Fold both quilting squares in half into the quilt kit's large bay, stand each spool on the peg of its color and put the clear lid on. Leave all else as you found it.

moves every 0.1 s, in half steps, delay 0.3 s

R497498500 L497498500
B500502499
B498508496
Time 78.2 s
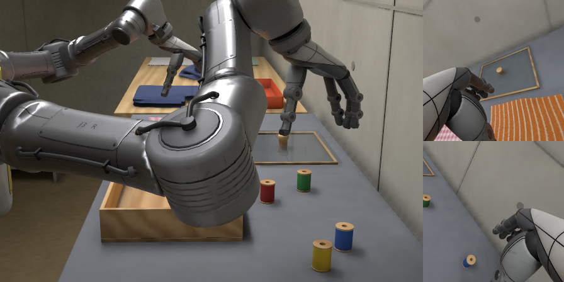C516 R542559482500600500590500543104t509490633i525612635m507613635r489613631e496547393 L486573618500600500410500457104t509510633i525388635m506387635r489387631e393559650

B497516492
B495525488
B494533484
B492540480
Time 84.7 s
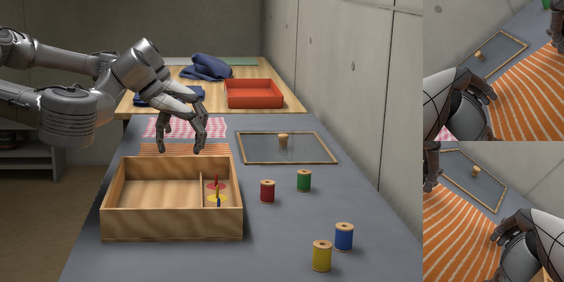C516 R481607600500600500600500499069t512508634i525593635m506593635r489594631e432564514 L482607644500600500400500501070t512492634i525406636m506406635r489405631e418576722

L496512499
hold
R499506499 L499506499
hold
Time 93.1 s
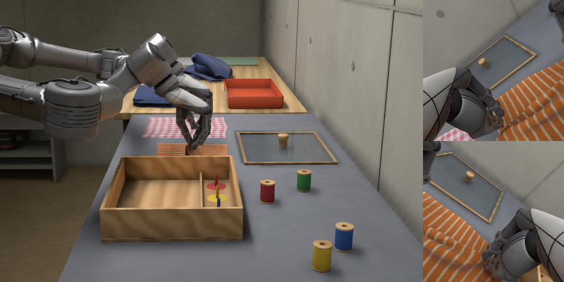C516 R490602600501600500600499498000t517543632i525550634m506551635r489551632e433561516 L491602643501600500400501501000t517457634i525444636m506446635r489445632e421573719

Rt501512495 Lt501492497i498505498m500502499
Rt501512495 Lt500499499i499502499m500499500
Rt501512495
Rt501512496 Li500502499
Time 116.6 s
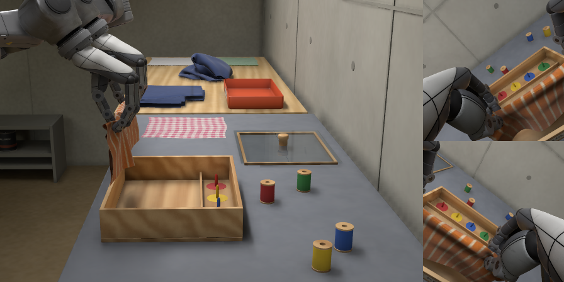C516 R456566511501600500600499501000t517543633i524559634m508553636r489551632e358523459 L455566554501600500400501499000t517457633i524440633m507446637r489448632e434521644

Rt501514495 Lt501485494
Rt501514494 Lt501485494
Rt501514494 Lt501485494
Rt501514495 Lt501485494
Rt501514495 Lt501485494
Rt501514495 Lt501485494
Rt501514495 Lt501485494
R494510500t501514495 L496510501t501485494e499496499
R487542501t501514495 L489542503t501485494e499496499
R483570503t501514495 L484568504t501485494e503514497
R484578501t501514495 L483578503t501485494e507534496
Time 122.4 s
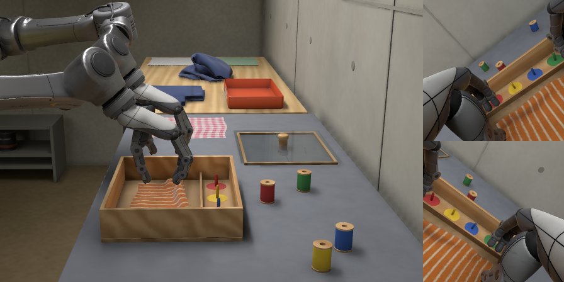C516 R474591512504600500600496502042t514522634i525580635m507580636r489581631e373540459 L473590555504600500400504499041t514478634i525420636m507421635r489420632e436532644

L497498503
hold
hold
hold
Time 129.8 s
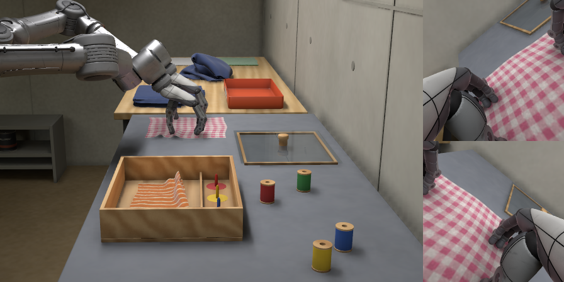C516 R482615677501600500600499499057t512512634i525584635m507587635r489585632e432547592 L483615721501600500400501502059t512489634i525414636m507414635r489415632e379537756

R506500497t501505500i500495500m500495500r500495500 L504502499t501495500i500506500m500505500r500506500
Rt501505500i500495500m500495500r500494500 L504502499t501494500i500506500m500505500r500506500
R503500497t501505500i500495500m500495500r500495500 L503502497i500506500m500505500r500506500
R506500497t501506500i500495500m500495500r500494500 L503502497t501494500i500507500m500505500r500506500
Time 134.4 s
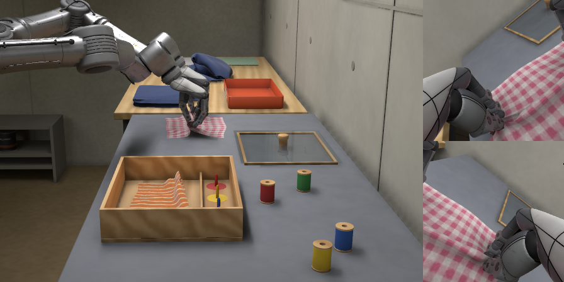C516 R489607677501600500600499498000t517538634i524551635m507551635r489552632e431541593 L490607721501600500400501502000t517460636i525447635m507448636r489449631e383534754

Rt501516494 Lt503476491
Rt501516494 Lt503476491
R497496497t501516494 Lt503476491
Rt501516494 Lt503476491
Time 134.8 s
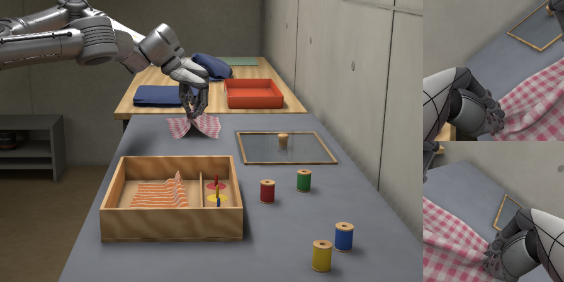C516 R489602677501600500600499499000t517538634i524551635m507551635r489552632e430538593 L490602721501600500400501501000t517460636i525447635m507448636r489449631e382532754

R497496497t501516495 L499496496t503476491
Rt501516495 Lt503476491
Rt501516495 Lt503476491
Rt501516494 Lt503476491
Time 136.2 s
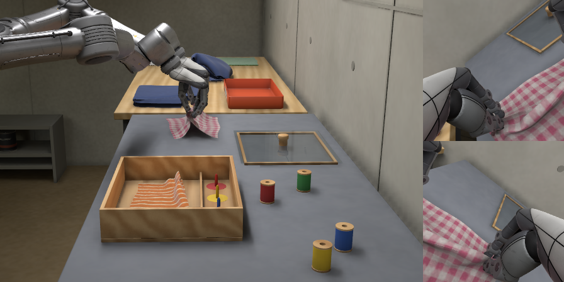C516 R489600676501600500600499499000t517538634i524551635m507551635r489552632e431536591 L489600719501600500400501502000t517460636i525447635m507448636r489449631e383531754

R486430430t501516494e505450434 L486432433t503476491
R484436429t501516494e503458434 L484436429t503476491
R483438425t501516495e500460431 L483438425t503476491
R483444419t501516495e497464425 L483446419t503476491
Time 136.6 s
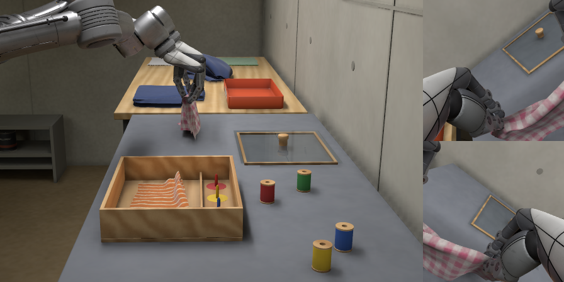C516 R486585661502600501600498499000t517538634i524551635m507551635r489552632e435524574 L487585704501600500400501501000t517460636i525447635m507448636r489449631e384526752

R482456412t501516495e496472421 L482458415t503476491
R480470408t501516494e493480415 L480468408t503476491
R481480402t501516494e490486409 L479478403t503476491
R478488396t501516494e486494402 L478488396t503476491
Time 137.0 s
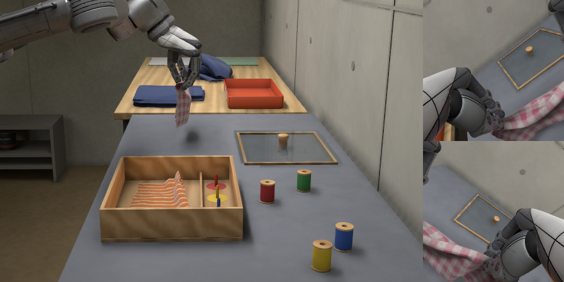C516 R483572645502600501600498499000t517538634i524551635m507551635r489552632e435515557 L483573688501600500400501501000t517460636i525447635m507448636r489449631e389521748

R477492392t501516494e481496399 L478494394t503476491
R478496391t501516494e474498401 L475496393499498501500t503476491
R478496391497498503500t501516495e468500400 L475496393t503476491
R477498392t501516495e464504402 L476496395t503476491
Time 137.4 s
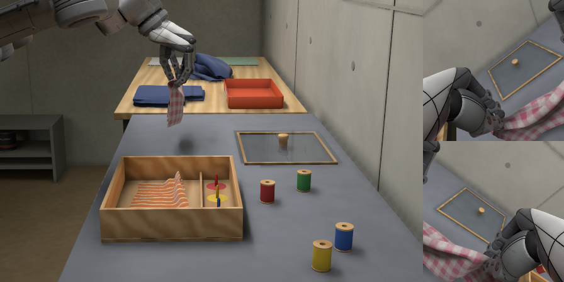C516 R479568625502600501600498499000t517538634i524551635m507551635r489552632e433511536 L479568668501600500400501501000t517460636i525447635m507448636r489449631e399518740

R478496394t501516495e457504403 L478496394t503476491
R478496394t501516494e451508403 L477498392t503476491
R477498392t501516494e442506406 L475496393t503476491
R478496391t501516494e435506407 L476496395t503476491
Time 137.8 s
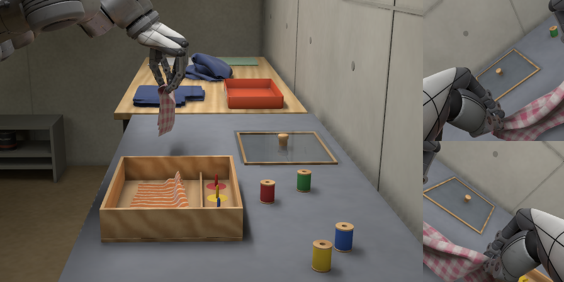C516 R474567601502600500600498500000t517539634i524551635m507551635r489552632e426510514 L474567645501600500400501500000t517460636i525447635m507448636r489449631e412516728

R478496394t501516494e429506412 L476496395t503476491
R478496394501498501500t501516494 L475496393t503476491
R478498396t501516495 L475496396500498500500t503476491
R478496396t501516495 L478496396t503476491
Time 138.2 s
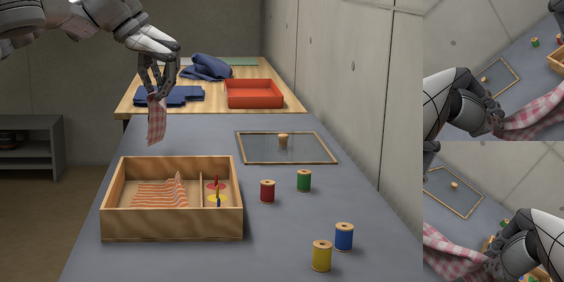C516 R470567578502600500600498500000t517539634i524551635m507551635r489552632e413512493 L470567621500600500400500500000t517460636i525447635m507448636r489449631e423513710

R478496396t501516495 L476496398499500499500t503476491
R478496396t501516494 L476496398t503476491e513492396
R476496398499500501500t501516494 L476496398t503476491
R478496399t501516494 L476496398t503476491
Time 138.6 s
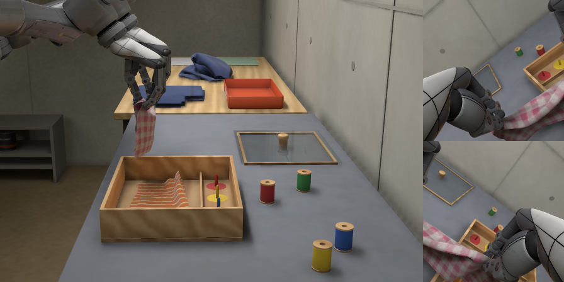C516 R465566555501600501600499501000t517539634i524551635m507551635r489552632e394514476 L465567598500600500400500499000t517460636i525447635m507448636r489449631e431511688

R479496398t501516494 L476496398t503476491
R479494398t501516494 L476496398499498499500t503476491
R478494399t501516494 L475496399t503476491e484498394
R484496429t501516495 L480498430t503476491
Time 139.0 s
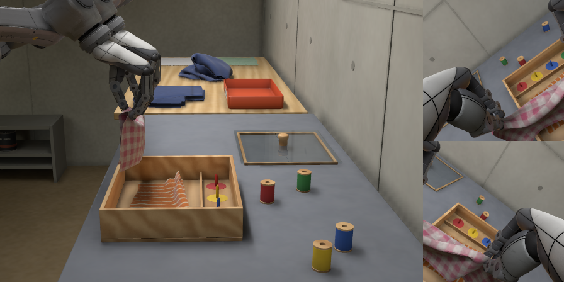C516 R460566532501600501600499501000t517539634i524551635m507551635r489552632e373516465 L460566575500600500400500499000t517460636i525447635m507448636r489449631e433510665

R491496473t501516495 L492496474t503476491
R499498501497500500500t501516495 Lt503476491
Rt501516494 Lt503476491
Rt501516494 Lt503476491
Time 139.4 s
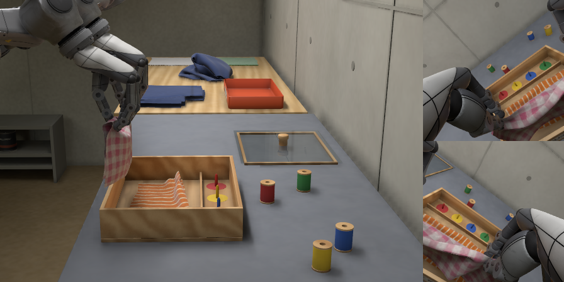C516 R456566511501600501600499501000t517538634i524551635m507551635r489552632e356517460 L455566554501600501400501498000t517460636i525447635m507448636r489449631e430509644

Rt501516494 Lt503476491
Rt501516494 Lt503476491
R496498504t501516494 L497498503t503476491
R497498506500498500500t501516494 Lt503476491
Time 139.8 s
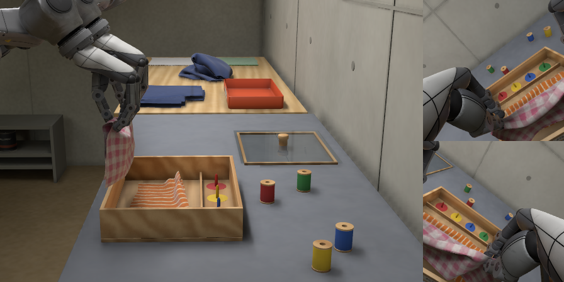C516 R457566511501600500600499501000t517539634i524551635m507551635r489552632e356517460 L456566554501600500400501498000t517460636i525447635m507448636r489449631e430510644

Rt501516495 Lt503476491
Rt501516495 L497498503t503476491
Rt501516495 Lt503476491
Rt501516494 Lt503476491
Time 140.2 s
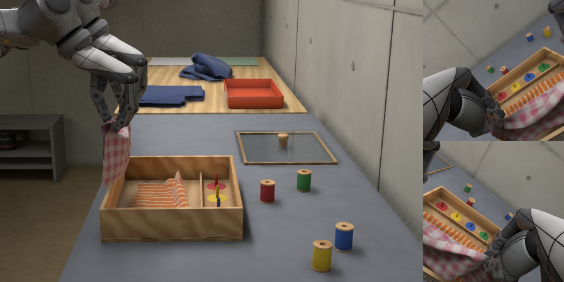C516 R456566511501600500600499502000t517538634i524551635m507551635r489552632e356517460 L456566554501600500400501499000t517460636i525447635m507448636r489449631e430510644

Rt501516494 Lt503476491
Rt501516494 Lt503476491
Rt501516494 Lt503476491
Rt501516494 Lt503476491
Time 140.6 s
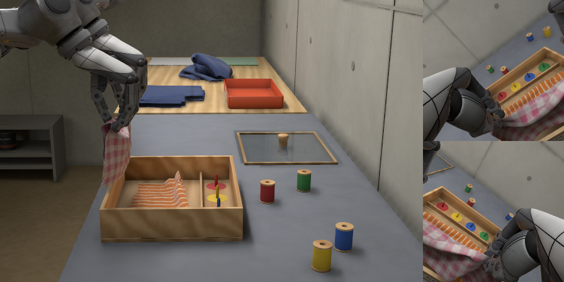C516 R456566511501600500600499502000t517539634i524551635m507551635r489552632e356517460 L456566554501600500400501499000t517460636i525447635m507448636r489449631e430510644

Rt501516495 Lt503476491
Rt501516495 Lt503476491
Rt501516495 Lt503476491
Rt501516494 Lt503476491
Rt501516494 Lt503476491
Rt501516494 Lt503476491
Rt501516494 Lt503476491
Rt501516494 Lt503476491
Rt501516494 Lt503476491
Rt501516495 Lt503476491
R494512503t501516495 L494512503t503476491
R489542503t501516495 L487542501t503476491
R484568501t501516494 L484568501t503476491
R484576501t501516494 L484576501t503476491
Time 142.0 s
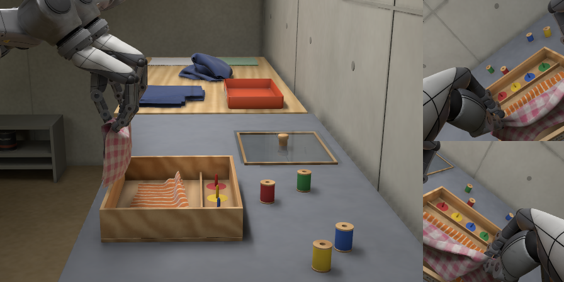C516 R456566511501600500600499502000t517539634i524551635m507551635r489552632e356517460 L456566554501600500400501498000t517459636i525447635m507448636r489449631e430510644

R491570503t501516494 L494570503t503476491
R514556503t501516494 L514556503t503476491
R534542503t501516494 L532544505t503476491e506528494
R544536502t501516494e551510507 L544538505500500500500t503476491
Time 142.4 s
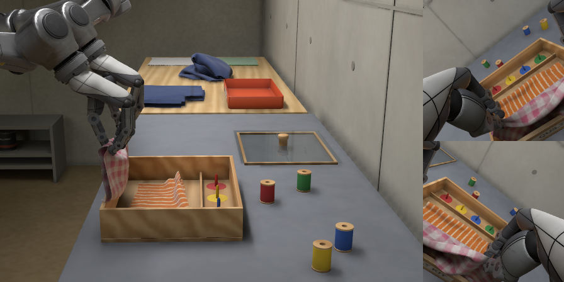C516 R454579511501600500600499502000t517539634i524551635m507551635r489552632e355519460 L453579554501600500400501499000t517459636i525447635m507448636r489449631e432517643

R547538502t501516495 L548536504t503476491
R547540502t501516495 L547540502t503476491
R544546502t501516495 L544546502t503476491
R544548502t501516494 L544548502t503476491
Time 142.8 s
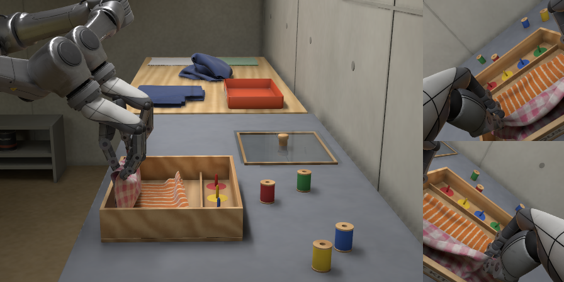C516 R460590511500600500600500502000t517539634i524551635m507551635r489552632e362522460 L460590554501600500400501499000t517459636i525447635m507448636r489449631e434523643

R542548504t501516494 L542548504t503476491
R542546504t501516494 L542546504t503476491
R538540502t501516494 L538540502t503476491
R532530502t501516494 L534532503t503476491e499522487
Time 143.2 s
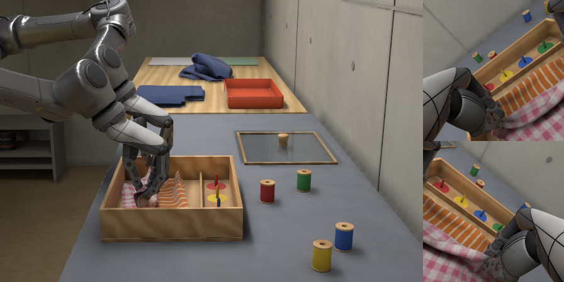C516 R471600511500600500600500502000t517539634i524552635m507551635r489552632e373526462 L470600554500600500400500498000t517459636i525447635m507448636r489449631e435531642

R527516502t501516494e530510510 L525518503t503476491e497514489
R513506502t501516495 L511504503t503476491
Rt501516495 Lt503476491
Rt501516495 L499498501t503476491
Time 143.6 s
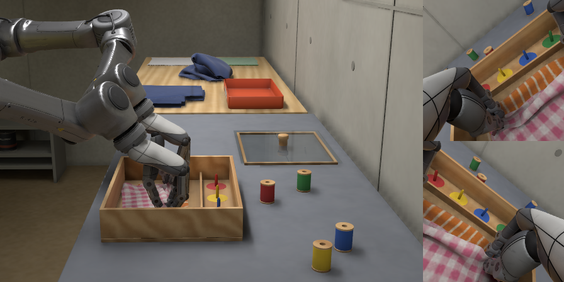C516 R480609511500600500600500502000t517539634i524551635m507551635r489552632e382531464 L479609554500600500400500498000t517459636i525447635m507448636r489449631e436538641

Rt501516494 Lt503476491
Rt501516494 Lt503476491
Rt501516494 Lt503476491
Rt501516494 Lt503476491
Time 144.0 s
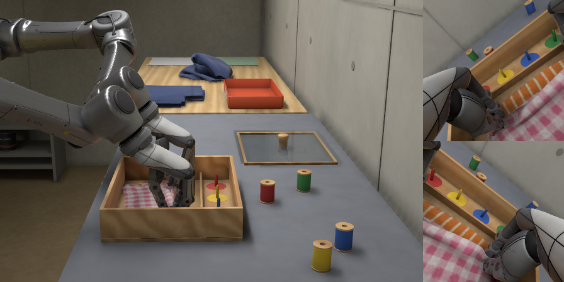C516 R481610511501600500600499502000t517539634i524552635m507551635r489552632e384532465 L481610554501600500400501499000t517459636i525447635m507448636r489449631e436538641

R499496504t501516494 L499500504t503476491
R500496506t501516494 L500500506t503476491
Rt501516495 Lt503476491
Rt501516495 Lt503476491
R499498501t501516495 Lt503476491
Rt501516494 Lt503476491
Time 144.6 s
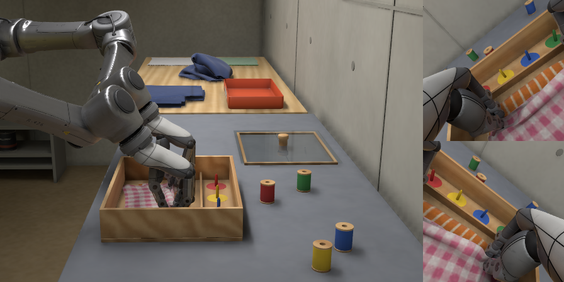C516 R482610512501600500600499502000t517539634i524551635m507551635r489552632e384532465 L481610555501600500400501498000t517459636i525447635m507448636r489449631e436539641

Rt501516494 Lt503476491
Rt501516494 Lt503476491
Rt501516494 Lt503476491
Rt501514495i498492496m499497498r500501500 Lt502479492i497509496m499504497r500498500
Rt500506498i500502500m500506500r499508500 Lt501491496i499499499m500495499r500491501
Rt499496500i500510500m500512500r500515500 Lt499504498i500488501m500489499r500487501
Rt499492501i501517501m500516501r500512500 Lt498510499i500485501m500483501r500484501
Rt498491501i501517500m500514501r500508499 Lt498513500i500484500m500486501r500489499
Rt499495501i501510501r500506500 Lt499507500i500493499m500493500
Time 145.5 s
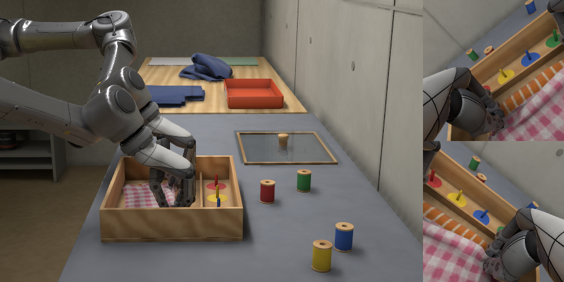C516 R482610512501600500600499502000t517539633i524553635m506552635r489554632e384532465 L481610555501600500400501498000t517459635i525446635m506447635r489446631e436539641

Ri500502500m500503500r500505500 Lt500502500
Li500501500
R501492501500500494500 L501492501500500494500
R510484502500500483500 L508484503500500483500
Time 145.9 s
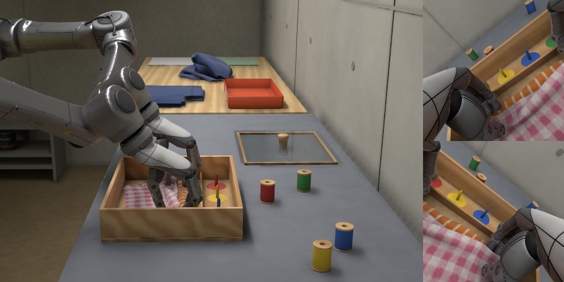C516 R482610512501600500600499502022t515532634i525570635m506569635r489567631e384532465 L481611555501600500400501498023t515469634i525429635m507430635r489430631e436539641

R518480502500500480500 L517478503500500480500
R524482502500500486500 L524480502500500486500
R520474503 L521474502
R506456503501500501500 L507456502500500503500
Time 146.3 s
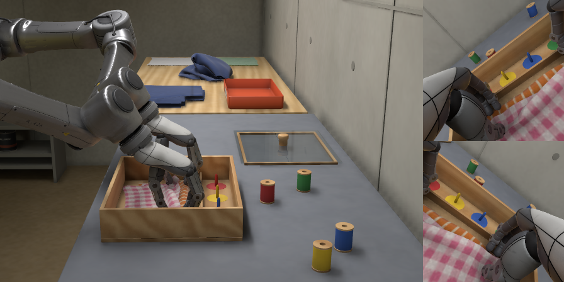C516 R483609512506600500600494502023t515531634i525570635m506570635r489570631e383532464 L482609555507600500400507498022t515469634i525430635m507431635r489430631e436538641

R480440502500500506500t500497500i500503500m500503500r500503500 L480442502498500507500t499504500i500496500m500495500r500496500
R449438502498500510500t499494500i500507500m500506500r500506500 L448440503498500510500t499507500i500492500m500492500r500492500e496454507
R429442502498500513500t499491500i500510500m500509500r500509500 L428442503500500511500t498510500i500489500m500489500r500489500
R419444500500500514500t499492500i500509500m500508500r500509500 L419444500501500513500
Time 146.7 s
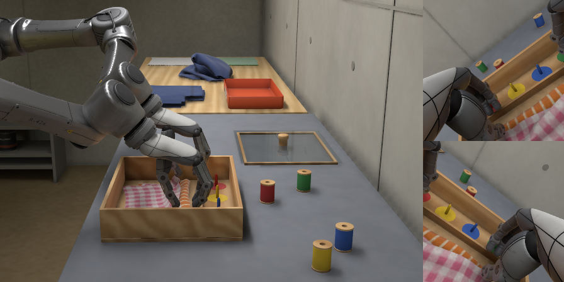C516 R488603512511599501599489502022t515531634i525570635m506570635r489570631e383531464 L487603555511599500401511498022t515469634i525430635m507431635r489430631e435535641

R434460500500500511500i500505500 L435460499503500511500
R467480501 L467480501501500507500
Rm500501500
R501500504500500503500
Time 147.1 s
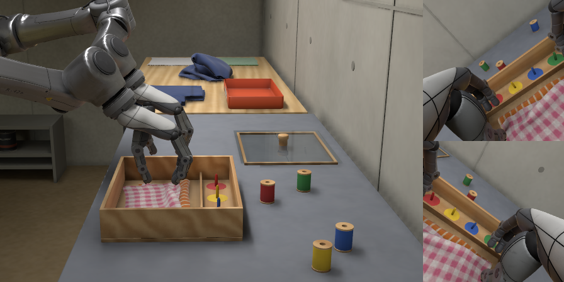C516 R474591511504600500600496502040t514523634i525579635m506579635r489579631e373524462 L473591555504600500400504498042t514478634i525420635m507420635r489419631e435526644

hold
hold
hold
R510540499500500492500t500499500i500501500m500501500 L483540494498500510500
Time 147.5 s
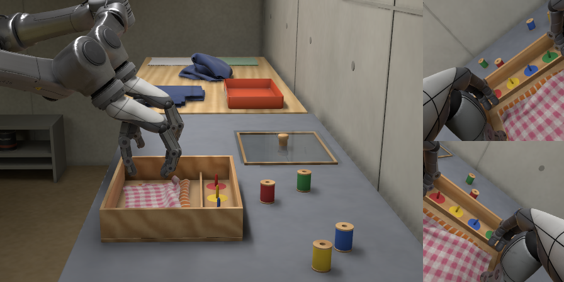C516 R470589511501600500600499502044t514521634i525581635m506581635r489582631e370522462 L469589555501600500400501498044t514479634i525419635m507419635r489418631e434524644

R523580498500500483500t500497500i500503500m500503500r500502500 L475582488500500520500
R520590498500500483500e523540498 L479590487501500518500e503554477
R511578500500500489500 L485572493500500511500
R503554503502500493500 L487550498
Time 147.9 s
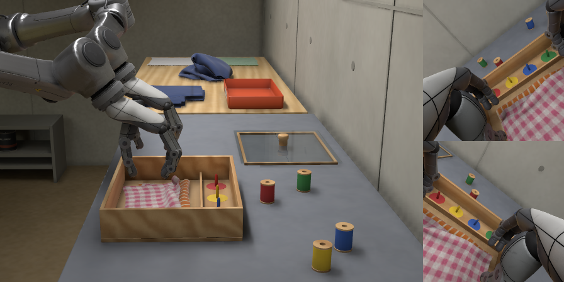C516 R471591511503600500600497502045t514521634i525581635m506581635r489582631e371524462 L467592554498600500400498498044t514479634i525419635m507419635r489418631e435526643

R496534504 L496532504499500501500
R493518504 L506518506
R491510506 L515510507
R489504508 L522504512
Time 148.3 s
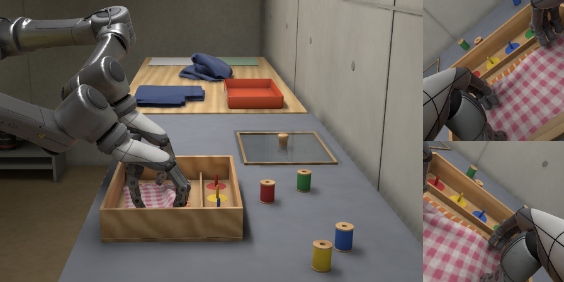C516 R475608511512599500599488502050t513518634i525584635m506584635r489584631e375531461 L464608552488599500401488498044t514479634i525419635m507419635r489418631e435536640

R486496508 L528496515
R486486508 L524486513
R490474507 L515472510
R493450501499500504500 L504450507500500494500e497468503
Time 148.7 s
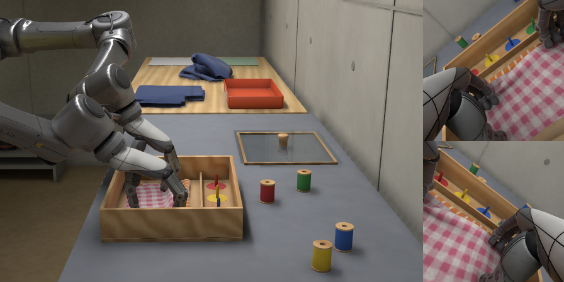C516 R473611512512599501599488502050t513518634i525584635m506584635r489584631e375533461 L467611553487599500401487499044t514479634i525419635m507419635r489418631e436539641

R496428499500500508500 L494428503500500489500e494454500
R493408496500500514500 L483408500500500483500e492444500
R492404494500500517500 L482404498500500480500e489442500
R493436498498500513500 L487440501e492464497
